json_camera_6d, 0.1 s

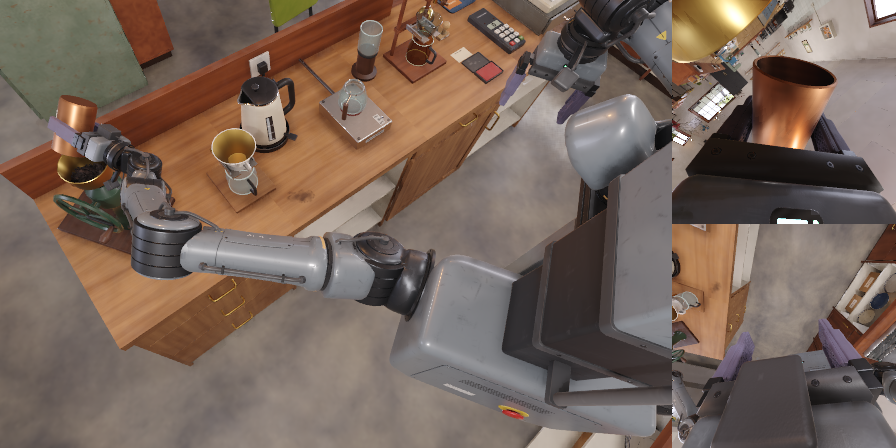R 351 -211 707, -8 42 90, 94 34 -8, 94. L -607 -229 916, -84 -53 8, -24 24 -94, 74. Base. Camera 1206, 8 -42 -90
{"right": {"position": [0.351, -0.211, 0.707], "rotation": [0.342, -0.841, 0.419, 0.937, 0.341, -0.080], "gripper": 0.094}, "left": {"position": [-0.607, -0.229, 0.916], "rotation": [-0.478, 0.812, 0.336, -0.245, 0.245, -0.938], "gripper": 0.074}, "base": [0.000, 0.000, 0.000]}

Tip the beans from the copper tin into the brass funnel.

{"right": {"position": [0.351, -0.211, 0.707], "rotation": [0.342, -0.841, 0.419, 0.937, 0.341, -0.080], "gripper": 0.094}, "left": {"position": [-0.607, -0.229, 0.915], "rotation": [-0.479, 0.811, 0.336, -0.243, 0.245, -0.939], "gripper": 0.068}, "base": [0.000, 0.000, 0.000]}
